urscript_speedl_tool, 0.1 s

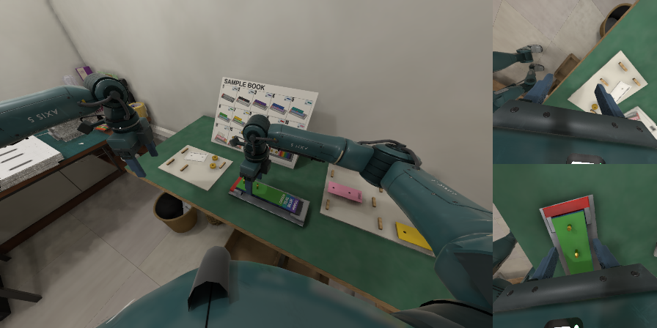R 27 430 362, 0 100 0, 47 0 88, 66. L -297 334 363, 0 100 0, -1 0 100, 80. Base. Camera 1366, 0 68 73, 100 0 0

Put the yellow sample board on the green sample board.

speedl(in_tool([-0.085, 0.011, -0.096, 0.00, 0.00, 0.00]), a=5) # right
rq_move(102) # right
speedl(in_tool([0.000, 0.000, 0.000, 0.00, 0.00, 0.00]), a=5) # left
rq_move(69) # left
set_base([0.000, 0.000, 0.00])
